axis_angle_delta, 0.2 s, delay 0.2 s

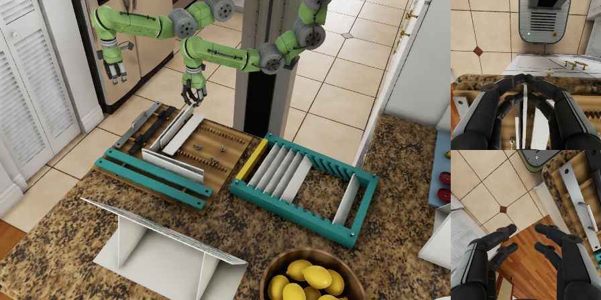R 433 -448 135, 0 0 -100, 53 85 0, 29, tips 18 -23 147, 18 23 147, -18 23 147, -18 -22 146. L 328 -150 52, 0 0 -100, -1 100 0, 0, tips 18 4 146, 18 -7 146, -18 -10 147, -18 9 147. Base. Camera 1399 477 1053, -63 -28 -72, -44 90 3

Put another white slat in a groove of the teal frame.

right position: 0.0 0.0 0.0; index: 0.0 0.0 0.0; middle: 0.0 0.0 0.0; ring: 0.0 0.0 0.0
left position: -2.9 0.0 0.0; rotation: 0.36 0.93 0.06 0.2; gripper: 0.0; thumb: 0.0 -0.8 -0.4; index: 0.0 1.2 -0.5; middle: 0.0 1.5 -0.6; ring: 0.0 -1.5 -0.7
base: 0.0 0.0 0.0
